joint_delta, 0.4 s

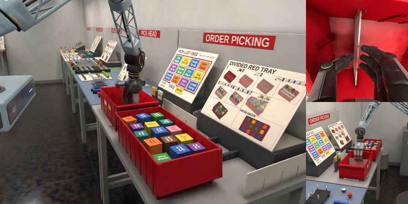R joints -20 49 21 101 -17 29 -51, 604 424 91, -3 14 -99, -16 98 14, 16, tips 0 -21 175, 30 18 177, 0 18 178, -30 18 178. Torso joints 628. Base. Camera 380 -726 508, 27 91 -31, 96 -28 2

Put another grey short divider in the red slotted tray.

R500452494500539542559501t500501500i500500501m500500500r500500500 B500500500
